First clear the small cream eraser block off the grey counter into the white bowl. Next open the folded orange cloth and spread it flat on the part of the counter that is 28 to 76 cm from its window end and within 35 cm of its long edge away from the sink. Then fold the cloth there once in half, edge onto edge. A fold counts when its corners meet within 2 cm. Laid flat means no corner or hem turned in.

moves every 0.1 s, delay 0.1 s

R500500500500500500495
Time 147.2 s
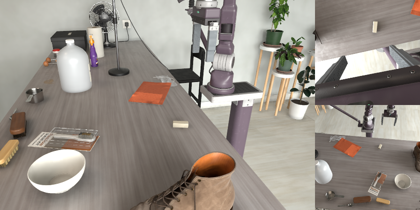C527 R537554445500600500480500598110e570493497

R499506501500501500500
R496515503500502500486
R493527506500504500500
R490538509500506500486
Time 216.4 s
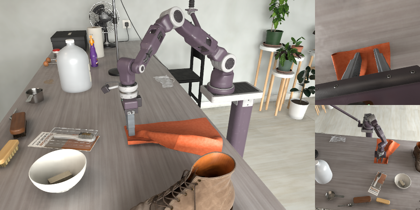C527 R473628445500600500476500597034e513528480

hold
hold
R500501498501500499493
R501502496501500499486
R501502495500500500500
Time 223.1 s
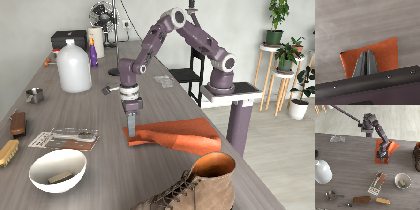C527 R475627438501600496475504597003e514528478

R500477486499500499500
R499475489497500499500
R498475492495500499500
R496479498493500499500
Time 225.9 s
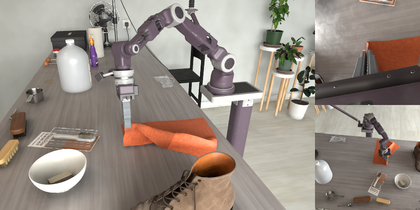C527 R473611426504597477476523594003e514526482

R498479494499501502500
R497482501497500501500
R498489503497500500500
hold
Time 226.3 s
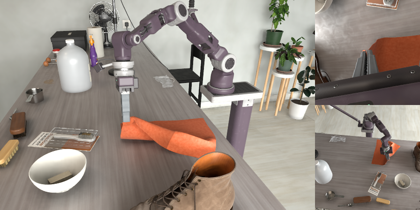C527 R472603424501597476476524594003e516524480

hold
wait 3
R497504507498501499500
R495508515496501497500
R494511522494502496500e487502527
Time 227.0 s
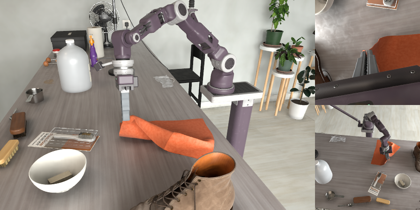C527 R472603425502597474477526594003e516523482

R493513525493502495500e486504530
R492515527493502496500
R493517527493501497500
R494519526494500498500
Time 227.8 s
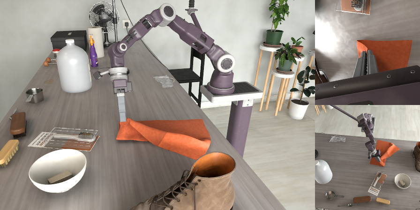C527 R466617445509590457482544588003e507528504

R497519514497500499500
R498511508
R499504503
hold
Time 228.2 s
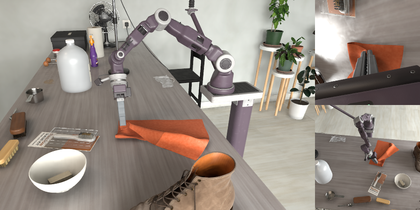C527 R465624450510588453482548586003e503532510

hold
hold
R499501500503501500500
R497501499506502501500
R496501498508502501500
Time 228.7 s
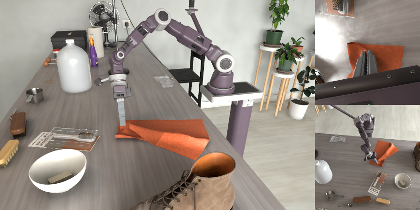C527 R465624450510588454483547587003e504532509

R496501498509502501500
R497502498509502501500
R496501499509502502500
R496501499509502502500
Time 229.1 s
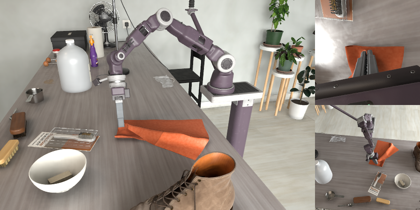C527 R463625449507593464485536592003e505531501

R496501499509502501500
R497502498508502501500
R496502498508502501500
R496501498509502501500
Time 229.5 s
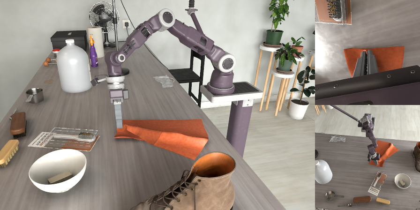C527 R462625449505597476487525596003e506531493

R496501498509502502500
R497501498508502502500
R497500499507502501500
hold
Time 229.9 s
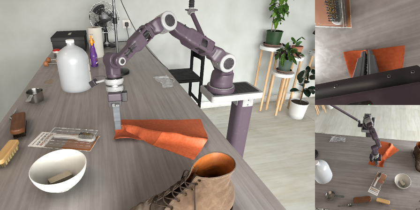C527 R460626448502599487489513599003e507532486

hold
hold
hold
R501492493499502501500
R502482485497504501500
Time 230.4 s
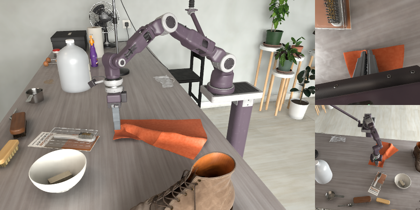C527 R460626448502600490490510599003e508533484

R502475479496506501500
R501473476496506502500
R501474474497504504500
R500473475498502506500
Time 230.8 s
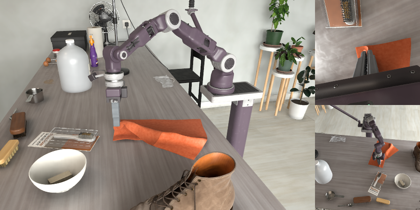C527 R461617441499599486497514599003e511530482

R502473484497501505500
R504473494495501503500
R506477504493500500500
R506482509493499498500
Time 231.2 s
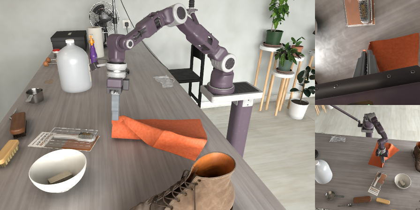C527 R462606434492598482498518598003e516524480

R504489509495499497500
hold
R500500501500500499500
hold
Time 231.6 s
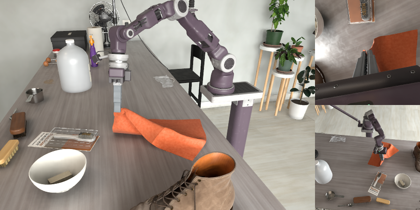C527 R463601437495597475498525597003e517520486

hold
R500500500
R500500502
R501502510498500499500
R501505521495499498500
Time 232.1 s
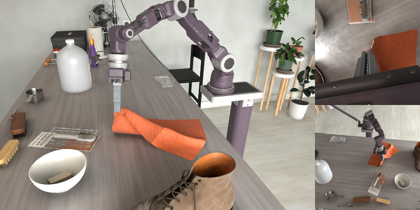C527 R463601437495597475498525597003e517520486

R501510532492499496500e493497536
R501514538491499496500e490500543
R500520539490499497500e489504543
R498525536491499498500
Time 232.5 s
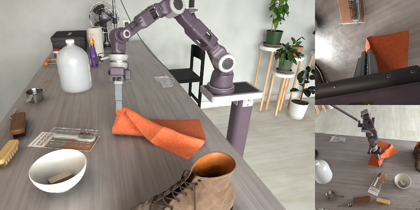C527 R464605448499594466498534594003e515519499

R496531533492500499500
R495534529493500500500
R496532522495500500500
R496526516496500500500
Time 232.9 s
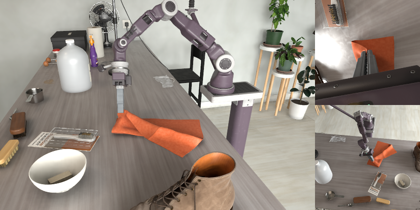C527 R462617461501589455498545589003e510524513

R498515508
R499505503
hold
hold
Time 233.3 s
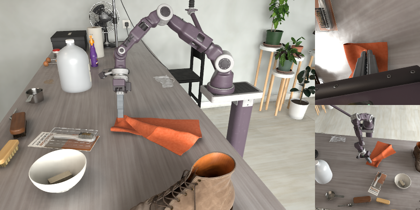C527 R461624465501588452498548588003e507528518

hold
hold
R498501500503500500500
R497502499506501500500
R496502499508501500500
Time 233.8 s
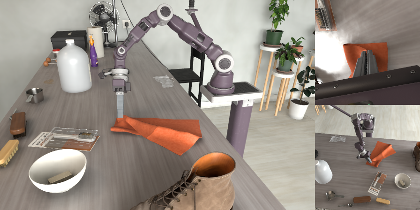C527 R461624465501589454498546589003e507528517

R496502498509501500500
R495502498509501500500
R496501498509501500500
R496501499509501500500
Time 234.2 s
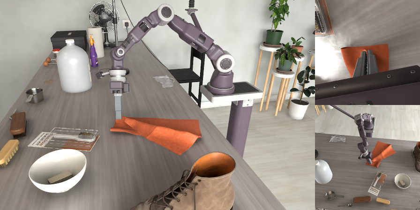C527 R459625465501594465500535594003e507527509

R496502498509501500500
R495502499509501500500
R496502498509501500500
R495501499509501501500
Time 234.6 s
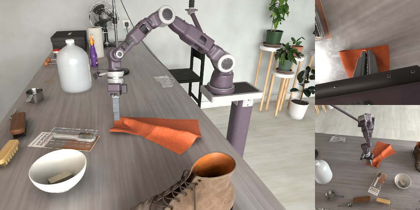C527 R457625464500597477501523597003e507528500

R496502499509500501500
R496501498508500500500
R497501498506501500500
R498500499504501500500
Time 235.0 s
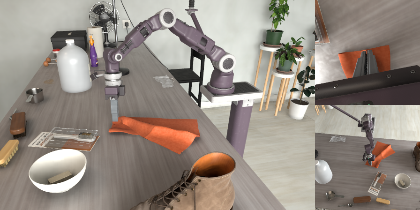C527 R456626464500599488502512599003e507530493

hold
R500500500
hold
hold
R500502500501500500500
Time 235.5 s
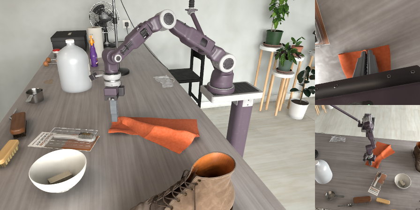C527 R455626463500600491502509600003e507531491

R500503500503500500500
R500503500504500500500
R500503500504500500500
R500503500504499500500
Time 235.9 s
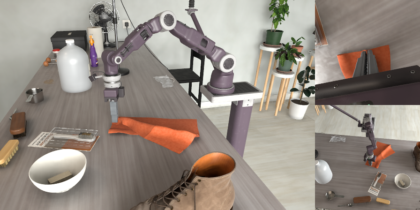C527 R455627464500600495502505600003e507531489

R500503500504499500500
R500504500503500500500
R500505500
R500504500501500500500
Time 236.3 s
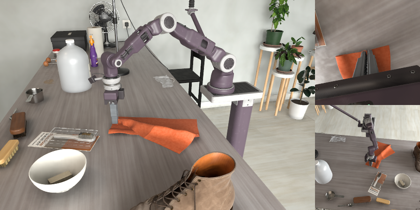C527 R455628463500600499502501600003e507533486

hold
hold
R501502500
R508503498
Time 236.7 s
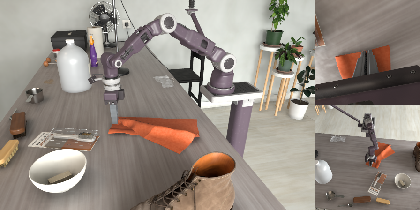C527 R455628463500600500502500600003e507533486

R518503496500499500500
R529503495500498500500
R536503493500497499500
R544503492501497499500
